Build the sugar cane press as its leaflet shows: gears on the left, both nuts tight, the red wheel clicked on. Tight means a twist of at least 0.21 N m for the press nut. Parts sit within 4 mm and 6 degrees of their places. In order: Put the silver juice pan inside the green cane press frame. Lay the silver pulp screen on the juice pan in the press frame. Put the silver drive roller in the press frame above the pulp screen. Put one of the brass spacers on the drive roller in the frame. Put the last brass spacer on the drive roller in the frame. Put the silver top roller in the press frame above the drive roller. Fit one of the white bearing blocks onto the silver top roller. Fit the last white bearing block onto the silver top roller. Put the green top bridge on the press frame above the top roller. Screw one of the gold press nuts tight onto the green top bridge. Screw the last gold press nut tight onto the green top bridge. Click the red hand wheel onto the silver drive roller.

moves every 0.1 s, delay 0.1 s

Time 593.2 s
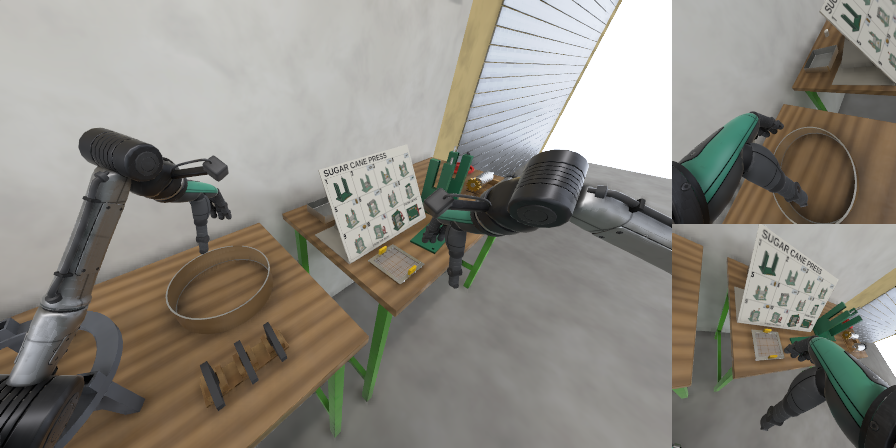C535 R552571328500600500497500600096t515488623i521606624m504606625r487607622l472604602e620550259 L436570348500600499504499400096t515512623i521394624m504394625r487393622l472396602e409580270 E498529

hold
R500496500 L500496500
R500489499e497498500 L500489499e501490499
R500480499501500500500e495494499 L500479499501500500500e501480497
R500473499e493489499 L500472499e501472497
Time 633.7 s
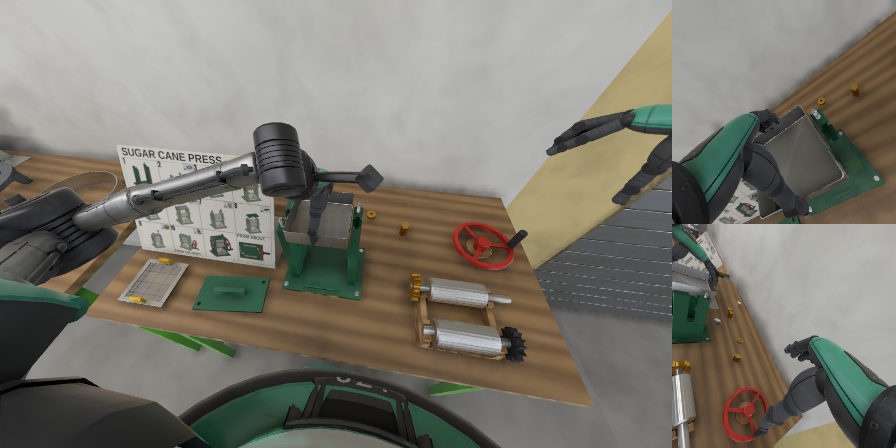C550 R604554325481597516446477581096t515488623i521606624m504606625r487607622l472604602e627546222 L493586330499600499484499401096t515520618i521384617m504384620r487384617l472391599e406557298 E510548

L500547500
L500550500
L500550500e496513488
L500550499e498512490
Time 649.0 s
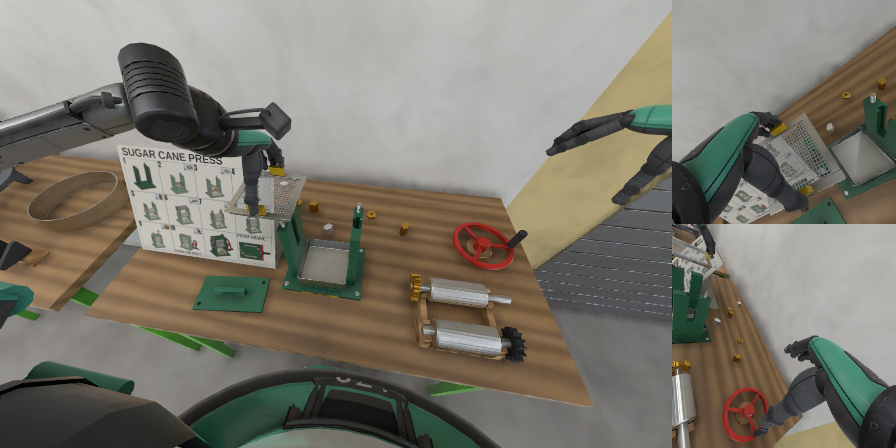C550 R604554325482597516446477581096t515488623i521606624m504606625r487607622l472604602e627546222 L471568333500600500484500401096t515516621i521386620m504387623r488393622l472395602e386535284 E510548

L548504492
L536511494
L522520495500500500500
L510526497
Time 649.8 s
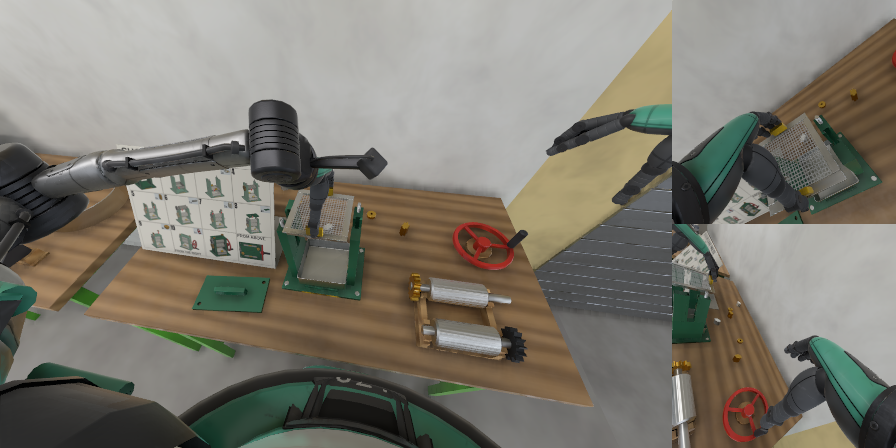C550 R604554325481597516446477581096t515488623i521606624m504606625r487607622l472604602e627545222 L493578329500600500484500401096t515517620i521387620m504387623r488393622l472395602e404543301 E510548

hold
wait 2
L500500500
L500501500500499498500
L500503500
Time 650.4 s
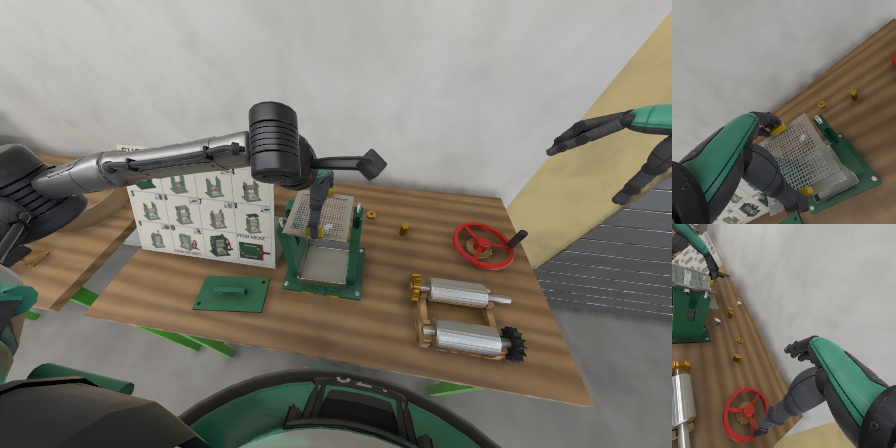C550 R604554325481597516446477581096t515488623i521606624m504606625r487607622l472604602e627546222 L493578329500600500484500401096t515517620i521387620m504387623r488393622l472395602e404543301 E510548

L500504500500499498500
L500505500
L500506500
L499506500
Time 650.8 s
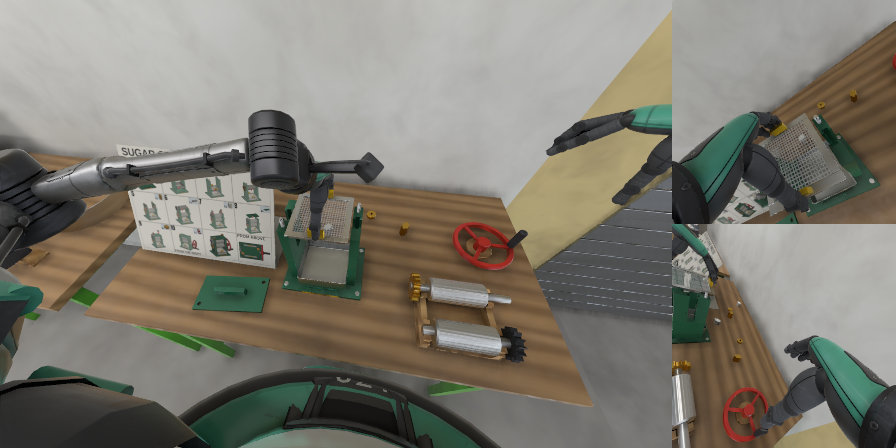C550 R604554325481597516446477581096t515488623i521606624m504606625r487607622l472604602e627546222 L493580329503600500485500401096t515517620i521387620m504387623r488393622l472395602e403544300 E510548

L499506500e499498499
L500505500t499489502i499514504m500515502
L500505500
L500505500
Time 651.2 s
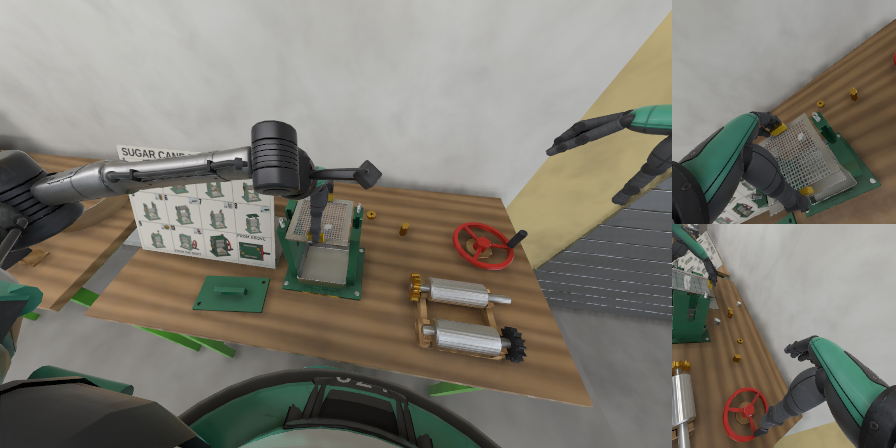C550 R604554325481597516446477581096t515488623i521606624m504606625r487607622l472604602e627546222 L493583330503600500485501401096t515517620i521387620m504387623r488393622l472395602e403544300 E510548

L500503500
hold
hold
L500502499
L500514499
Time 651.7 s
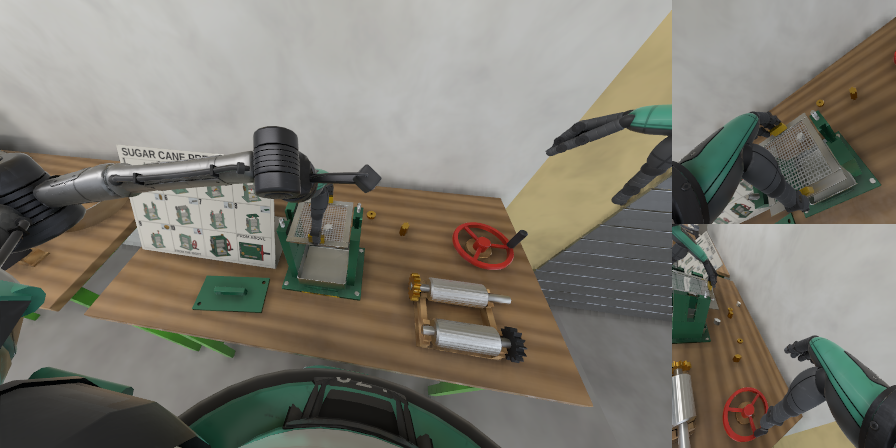C550 R604554325481597516446477581096t515488623i521606624m504606625r487607622l472604602e627546222 L493584330503600500485500401096t516517620i521387620m504388623r488393622l472395602e403545300 E510548

L500528499
L500541500
L500549500
L500553500
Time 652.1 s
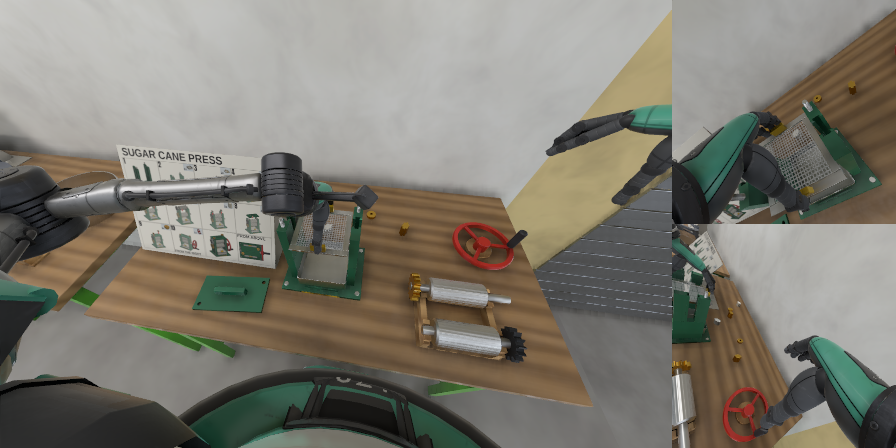C550 R604554325481597516446477581096t515488623i521606624m504606625r487607622l472604602e627546222 L493594329502600500485500401096t516517620i521387620m504388623r488393622l472395602e402549298 E510548

L500552499e502517494
L500545499e502513496
L500535500t497489502i500515505m501515503
L500521500
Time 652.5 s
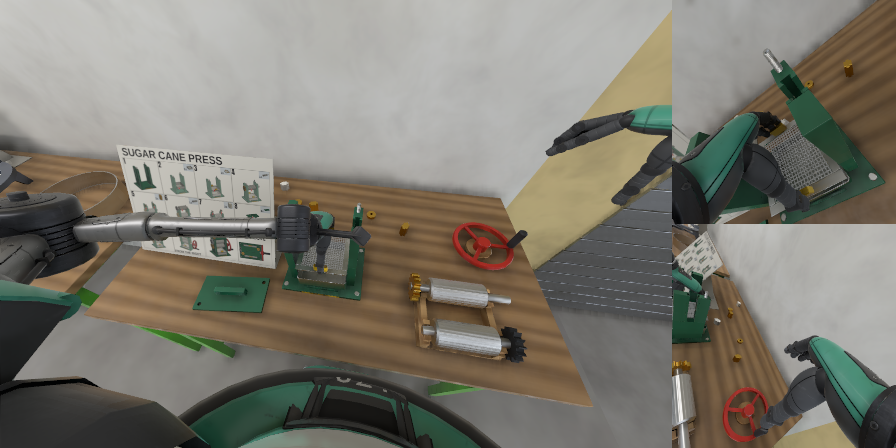C550 R604554325481597516446477581096t515488623i521606624m504606625r487607622l472604602e627546222 L493615329502600500485500401096t516517620i521387620m504388623r488393622l472395602e403556296 E510548

hold
hold
hold
hold
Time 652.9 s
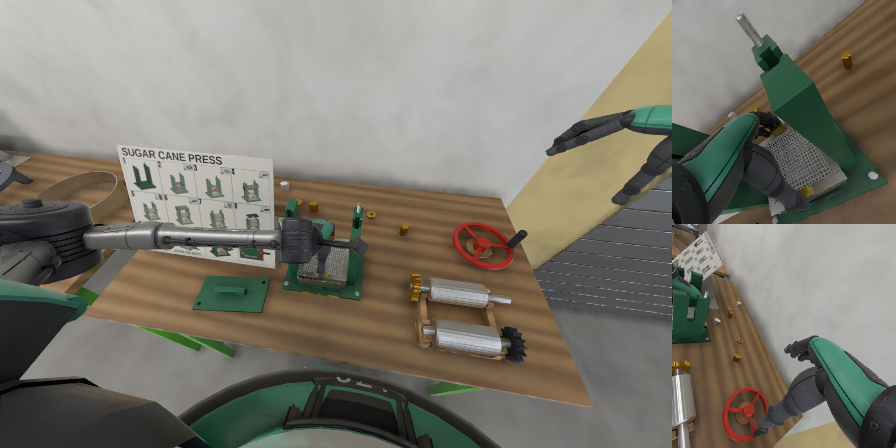C550 R604554325481597516446477581096t515488623i521606624m504606625r487607622l472604602e627546222 L493620329502600500485501401096t516517620i521387620m504388624r488393622l472395602e404558295 E510548

L499502500
L499505500499500500500
L499508500
L500507500
L500507500
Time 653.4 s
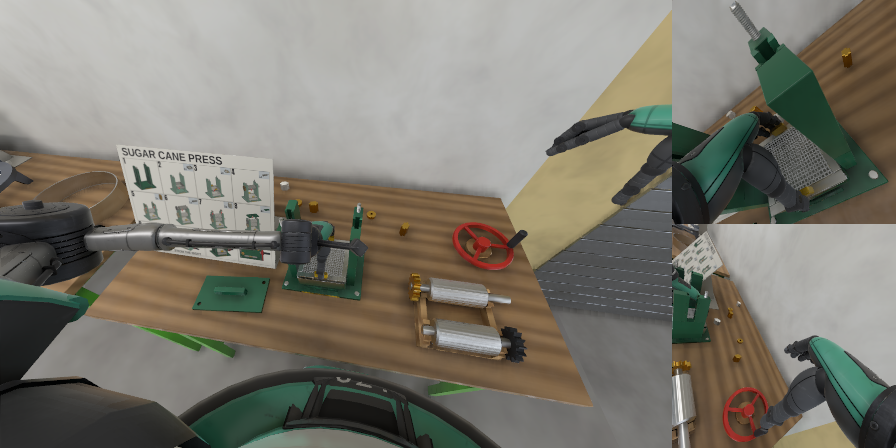C550 R604554325481597516446477581096t515488623i521606624m504606625r487607622l472604602e627546222 L493622329502600499485500401096t516517620i521387620m504388624r488393622l472395602e404559295 E510548

L500507500
hold
hold
hold
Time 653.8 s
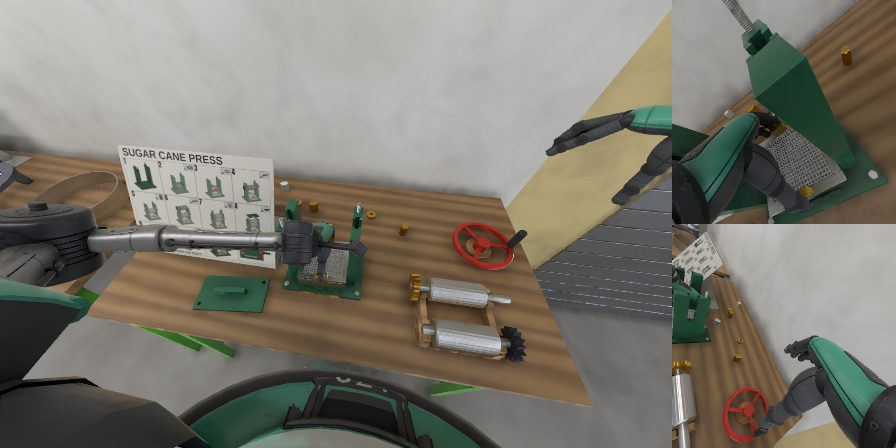C550 R604554325481597516446476581096t515488623i521606624m504606625r487607622l472604602e627546223 L493624330502600498485499401096t515518620i521387620m504388624r488393622l472395602e404560295 E510548

L499506499
L499508499
hold
L499507499
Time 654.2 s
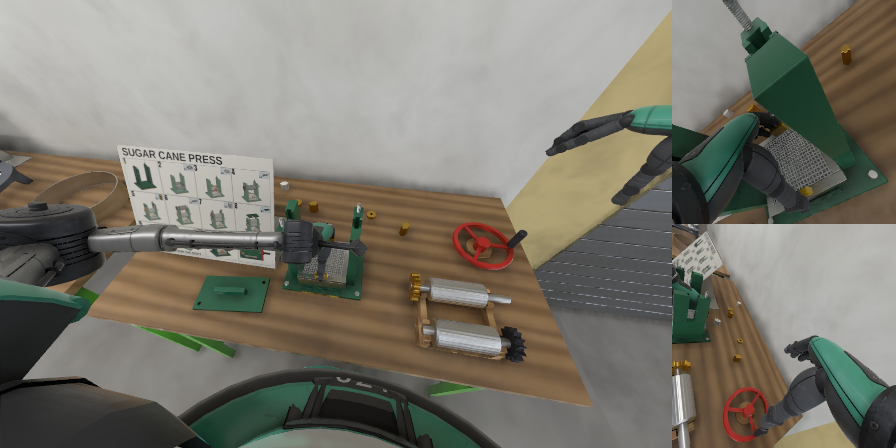C550 R604554325481597516446477581096t515488623i521606624m504606625r487607622l472604602e627546222 L493624330502600498485498401096t515518620i521387620m504388624r488393622l472395602e404560295 E510548

hold
hold
L499502499
L499499499
L500499500
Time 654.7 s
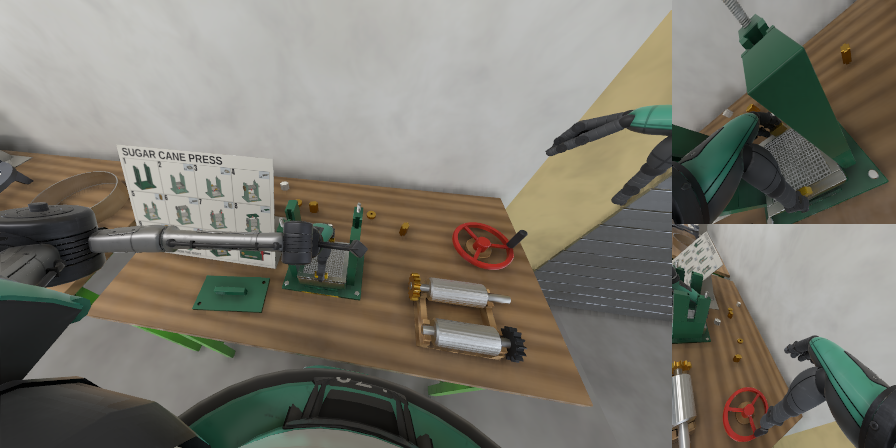C550 R604554325481597516446476581096t515488623i521606624m504606625r487607622l472604602e627546222 L493624330502600498485498401096t515517620i521387620m504388624r488393622l472395602e404560295 E510548

hold
L500500501
hold
L500501501
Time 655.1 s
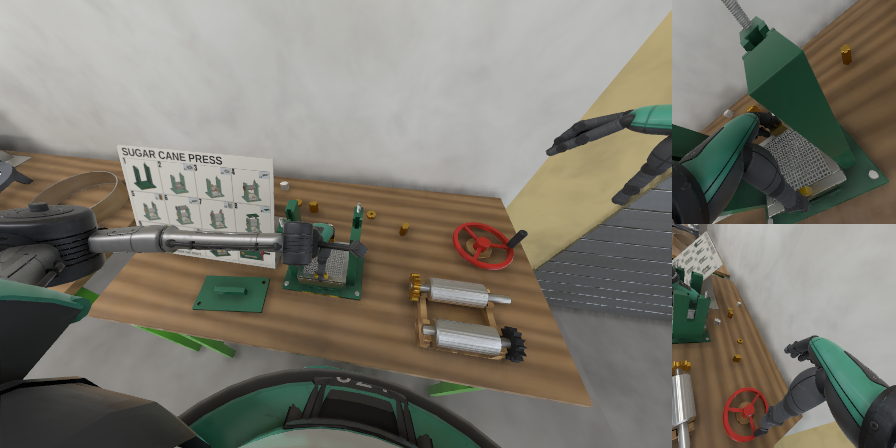C550 R604554325481597516446477581096t515488623i521606624m504606625r487607622l472604602e627546222 L493624330502600499485499401096t515517620i521387620m504388624r488393622l472395602e404560295 E510548

L500503501
L500504501
L500503500
L499503499500500500500
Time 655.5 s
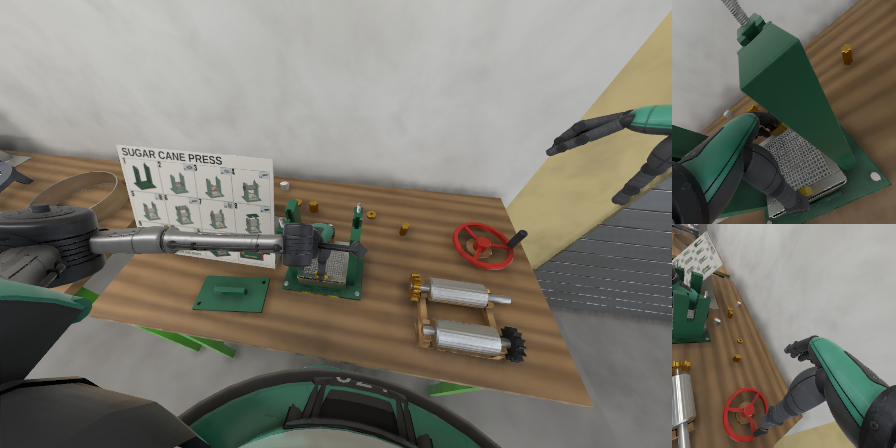C550 R604554325481597516446477581096t515488623i521606624m504606625r487607622l472604602e627546222 L493625330503600500485500401096t515517620i521387620m504388624r488393622l472395602e404560295 E510548

hold
hold
hold
L500500500500500500500
hold
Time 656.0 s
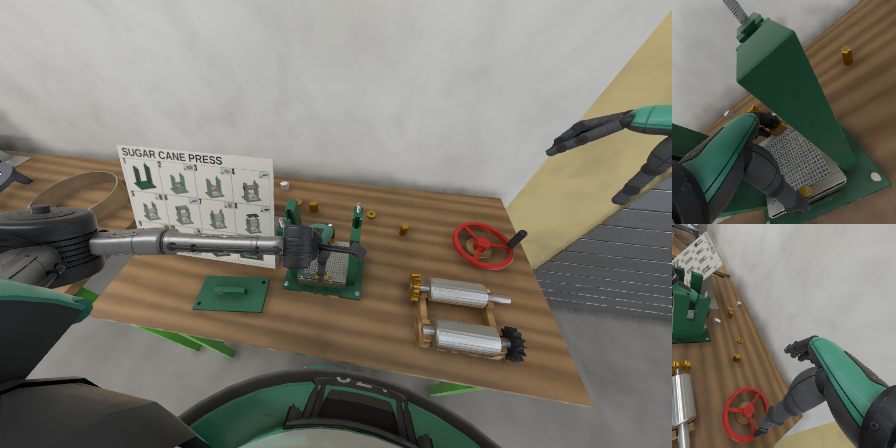C550 R604554325481597516446477581096t515488623i521606624m504606625r487607622l472604602e627546222 L493625330503600501485501401096t515517620i521387620m504387624r488393622l472395602e404560295 E510548

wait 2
L500499500500500500500
hold
L500500500
hold
R499502499500501500500t500503501i500497501m500497500r500497500l500498501 Lt498492502i500511504m500510502
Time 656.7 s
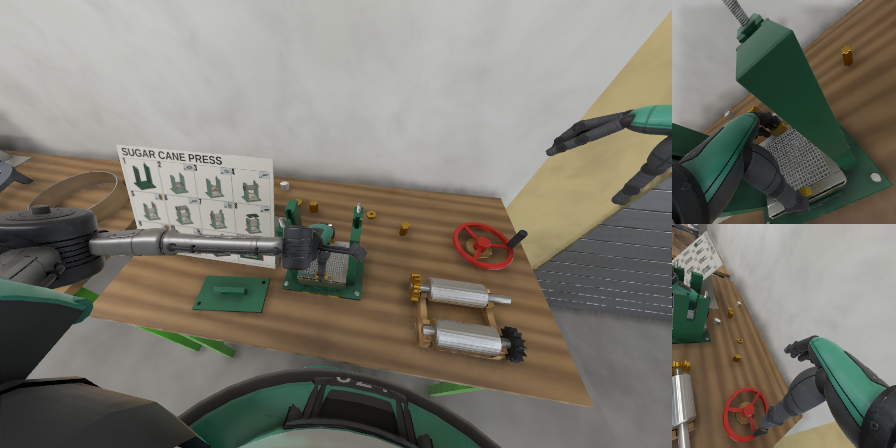C550 R604554325481597516446477581096t515488623i521606624m504606625r487607622l472604602e627546222 L493625330503600501485502401096t515517620i521387620m504388624r488393622l472395602e404561294 E510548

R493510496499504499500t500508501i500492501m500491500r500491500l500494503 L500501500499500500500t499498501i500503502m500503501
R486521492498509498500t500506501i500493501m500499500r500494500l500496502 L499502500498500500500t500501500i500499500m500499500r500499500l500499500
R477533488496513497500t500510502i500495501m500496500r500494500l500496502 Lt500501499i500499499m500499499r500498499l500498499
R472541485495516497500t500502500i500499500m500497500r500498500l500503499 L499498500t500502498i500499498m500498498r500497499l500498498
